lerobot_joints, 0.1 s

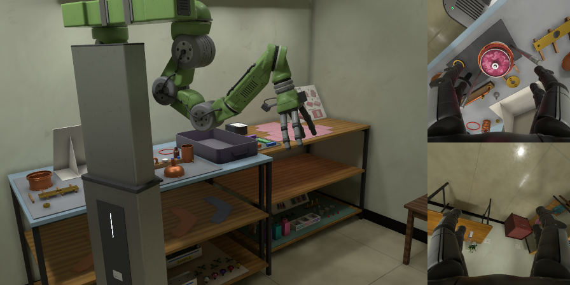R joints 87 -39 87 86 116 154 24, 104 -570 1155, 3 -34 -94, 100 8 0, 126, tips 18 -74 147, 18 74 147, -18 74 147, -18 -74 147. L joints 66 -62 76 95 125 140 2, 173 405 1001, 0 0 -100, -53 85 1, 125, tips 18 71 146, 18 -70 147, -18 -70 147, -18 70 147. Torso joints 833. Base. Camera -955 -976 1454, 80 55 -26, 56 -83 -4
{"right_j1.pos": 86.7, "right_j2.pos": -38.7, "right_j3.pos": 87.1, "right_j4.pos": 86.4, "right_j5.pos": 115.8, "right_j6.pos": 153.6, "right_j7.pos": 24.1, "right_grip.pos": 100, "right_thumb_x.pos": 18.4, "right_thumb_y.pos": -73.9, "right_thumb_z.pos": 146.6, "right_index_x.pos": 18.4, "right_index_y.pos": 73.7, "right_index_z.pos": 146.7, "right_middle_x.pos": -18.4, "right_middle_y.pos": 73.7, "right_middle_z.pos": 146.7, "right_ring_x.pos": -18.4, "right_ring_y.pos": -73.7, "right_ring_z.pos": 146.7, "left_j1.pos": 65.7, "left_j2.pos": -62.0, "left_j3.pos": 76.2, "left_j4.pos": 95.0, "left_j5.pos": 125.4, "left_j6.pos": 140.4, "left_j7.pos": 1.9, "left_grip.pos": 99, "left_thumb_x.pos": 18.3, "left_thumb_y.pos": 70.7, "left_thumb_z.pos": 146.4, "left_index_x.pos": 18.4, "left_index_y.pos": -70.5, "left_index_z.pos": 147.0, "left_middle_x.pos": -18.4, "left_middle_y.pos": -70.1, "left_middle_z.pos": 146.6, "left_ring_x.pos": -18.4, "left_ring_y.pos": 70.3, "left_ring_z.pos": 146.8, "t1.pos": 832.9, "forward.pos": 0.0, "left.pos": 0.0, "turn_left.pos": 0.0}

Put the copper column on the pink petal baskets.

{"right_j1.pos": 86.7, "right_j2.pos": -38.7, "right_j3.pos": 87.0, "right_j4.pos": 86.4, "right_j5.pos": 115.8, "right_j6.pos": 153.6, "right_j7.pos": 24.1, "right_grip.pos": 100, "right_thumb_x.pos": 18.4, "right_thumb_y.pos": -73.8, "right_thumb_z.pos": 146.7, "right_index_x.pos": 18.4, "right_index_y.pos": 73.6, "right_index_z.pos": 146.7, "right_middle_x.pos": -18.4, "right_middle_y.pos": 73.6, "right_middle_z.pos": 146.7, "right_ring_x.pos": -18.4, "right_ring_y.pos": -73.6, "right_ring_z.pos": 146.7, "left_j1.pos": 64.3, "left_j2.pos": -56.6, "left_j3.pos": 65.4, "left_j4.pos": 95.8, "left_j5.pos": 132.5, "left_j6.pos": 131.3, "left_j7.pos": 6.5, "left_grip.pos": 99, "left_thumb_x.pos": 18.3, "left_thumb_y.pos": 70.8, "left_thumb_z.pos": 146.3, "left_index_x.pos": 18.4, "left_index_y.pos": -70.8, "left_index_z.pos": 146.9, "left_middle_x.pos": -18.4, "left_middle_y.pos": -70.4, "left_middle_z.pos": 146.5, "left_ring_x.pos": -18.4, "left_ring_y.pos": 70.6, "left_ring_z.pos": 146.7, "t1.pos": 832.9, "forward.pos": -0.2, "left.pos": 0.1, "turn_left.pos": 0.0}
